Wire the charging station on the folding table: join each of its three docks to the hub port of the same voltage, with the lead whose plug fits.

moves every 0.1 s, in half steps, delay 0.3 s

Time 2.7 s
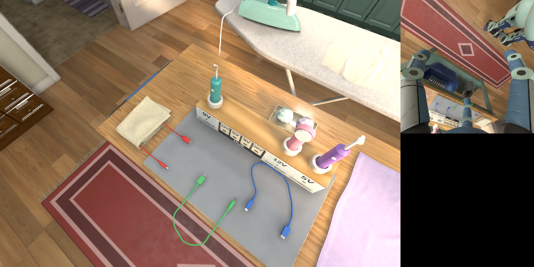C563 R488592123500600500413500550142t500418647i571541647m429541647e415483111

hold
B503500500
B510501500
B521503500
B531505500
B541506500
B549507500
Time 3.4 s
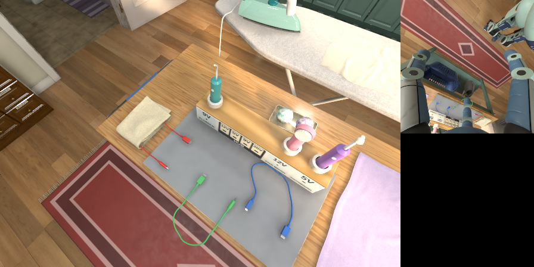C563 R489591126500600501413500550142t500418647i571541647m429541647e416483115

B556508500
B560508500
B564509500
B566509500
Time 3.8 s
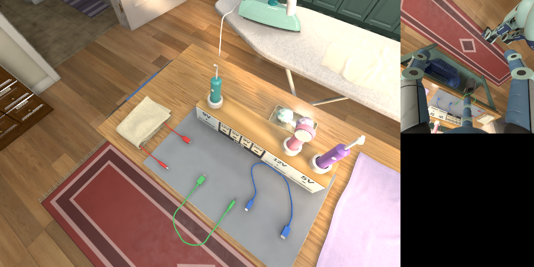C563 R497591146500600500413500550142t500418647i571541647m429541647e424483134

B568509500
B567509500
B563509500
B558508500
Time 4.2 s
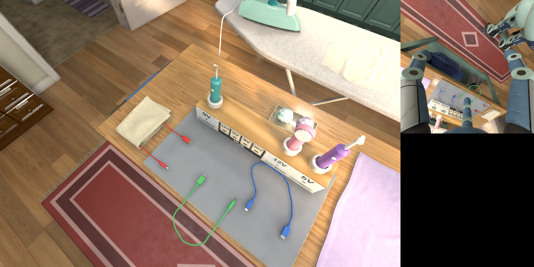C563 R508591172500600500413500550142t500418647i571541647m429541647e435483160

B553507500
B545506500
B537506500
B528504500
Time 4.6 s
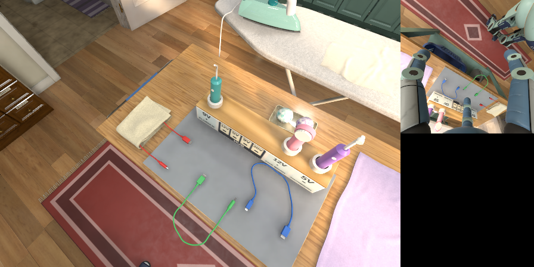C563 R518592197500600500413500550142t500418647i571541647m429541647e445483185

B518502500
hold
hold
hold
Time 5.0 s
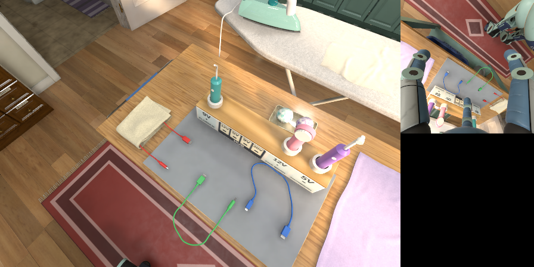C563 R523592209500600500413500550142t500418647i571541647m429541647e450483197

hold
hold
hold
hold
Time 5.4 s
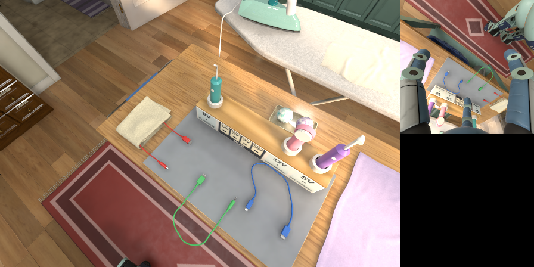C563 R522591208500600500413500550142t500418647i571541647m429541647e450483196

hold
R505524519500508500500
R510548539500516500500
R513560547500518500500
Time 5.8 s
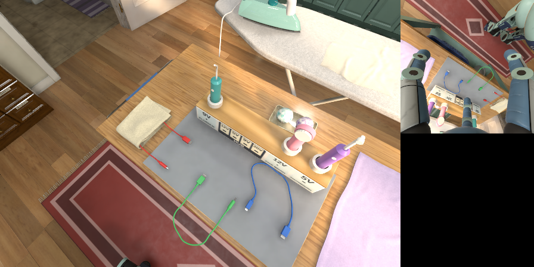C563 R523592208500600500413500550142t500418647i571541647m429541647e450483197

R513560547500518500500
R513560547500518500500
R513560547502518500500
R513560545502518498500
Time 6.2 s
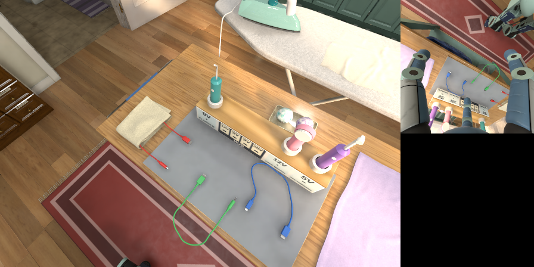C563 R525603218500600500420500560142t500418647i571541647m429541647e459487201

R513562545502518498500
R513560543500518500500
R513558543500518500500
R513558545502520500500
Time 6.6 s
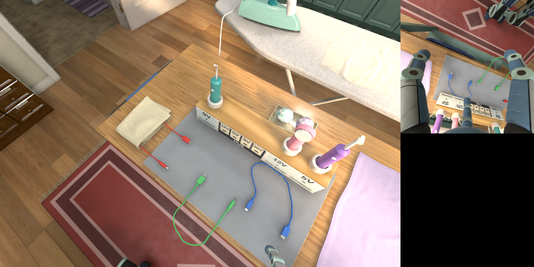C563 R528616228500600500429500571142t500418647i571541647m429541647e469493208

R513558543502518498500
R511558543500518498500
R511560545500518500500
R513560547502518500500
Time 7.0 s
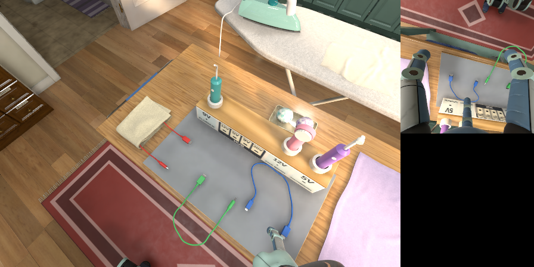C563 R531629237500600500440500580142t500418647i571541647m429541647e477502215

R513552543502516498500
R508532525502510498500
R503510508502504500500
hold
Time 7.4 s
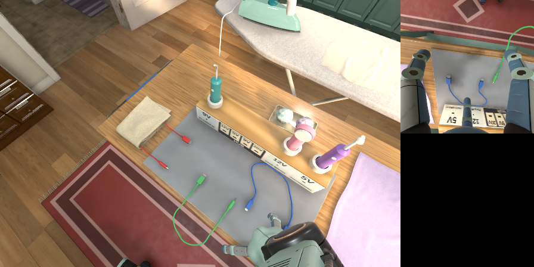C563 R533642247500600500451500587142t500418647i571541647m429541647e484511223

R500498500500500500500
R500500500
hold
hold
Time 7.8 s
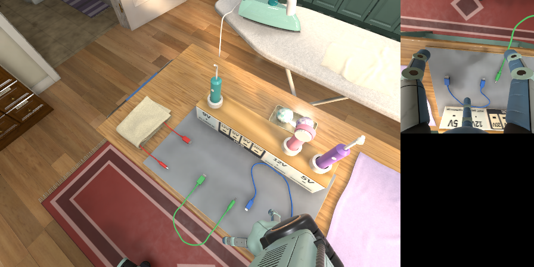C563 R534643248500600500453500588142t500418647i571541647m429541647e485513223

hold
R501500504500514500500t500503501i497498501m503498501
R499502506500528500500t500510503i487493504m513493504
R499502508500534500500t500504501i496498501m504498501
R500502510500534500500t500511503i486492504m514492504
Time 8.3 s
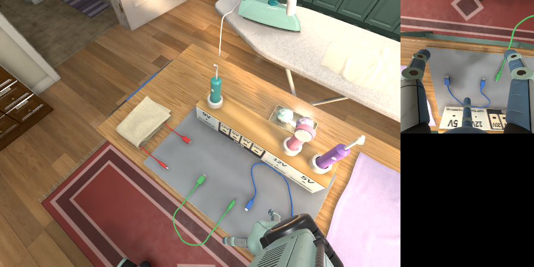C563 R534643248500600500456500590142t500419647i570541647m430541647e485513224

R500504510500534500500t500499498i502501497m498501497
R502504510500534500500t500499498i502501497
R502504510500534500500t500498497i505503496m495503496
R502504510500534500500t500503499i499500499m501500499
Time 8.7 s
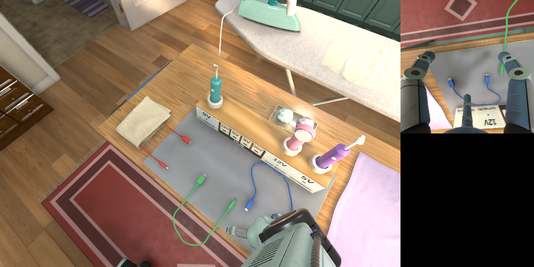C563 R534644250500600500481500598123t500429649i559534650m441534650e485513225

R500504510500532500500t500505500i497498500m503498500
R500502510500532500500t500509501i490494502m510494502
R502502510500534500500t500519501i477486502m523486502
R502502510500534500500t500502499i497498499m503498499
